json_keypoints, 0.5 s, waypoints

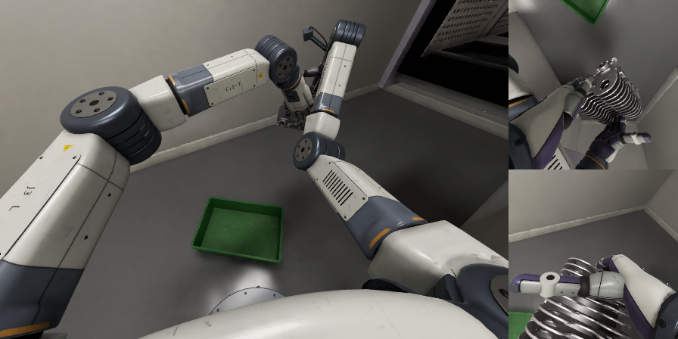R 717 -353 752, 2 33 -94, 78 -60 -20, 87, tips 112 -13 60, 21 89 126, 4 90 127, -12 89 122, -34 117 93. L 635 -286 815, 70 -70 -13, 33 15 93, 31, tips 56 -104 74, 27 -144 96, 5 -155 100, -18 -145 97, -40 -124 84. Head -12 48. Camera 129 -17 1056, 65 -14 -75, -21 -98 0
{"right": {"points": [715.3, -393.1, 865.3, 675.5, -321.3, 762.6, 758.8, -385.5, 741.5], "thumb": [111.9, -13.1, 59.7], "index": [20.8, 88.6, 125.5], "middle": [4.4, 89.8, 126.7], "ring": [-12.5, 89.4, 121.6], "little": [-33.9, 116.8, 92.5]}, "left": {"points": [551.1, -201.5, 830.6, 643.3, -282.0, 838.1, 626.8, -289.4, 790.9], "thumb": [56.0, -104.0, 74.0], "index": [27.1, -144.1, 96.0], "middle": [4.6, -155.1, 99.6], "ring": [-17.6, -145.2, 97.0], "little": [-40.0, -124.4, 83.6]}, "head": [-0.207, 0.840]}

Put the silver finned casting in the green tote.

{"right": {"points": [708.2, -385.7, 858.0, 673.1, -317.2, 755.2, 742.8, -372.1, 735.1], "thumb": [111.8, -13.1, 59.7], "index": [20.1, 67.9, 123.8], "middle": [3.9, 68.3, 123.0], "ring": [-12.3, 69.3, 119.7], "little": [-33.8, 116.8, 93.0]}, "left": {"points": [565.6, -209.5, 820.8, 658.9, -285.3, 837.2, 651.0, -293.7, 802.8], "thumb": [56.1, -104.3, 74.1], "index": [26.6, -117.4, 116.5], "middle": [8.1, -125.0, 123.7], "ring": [-17.1, -144.4, 97.9], "little": [-40.0, -124.7, 83.6]}, "head": [-0.203, 0.842]}
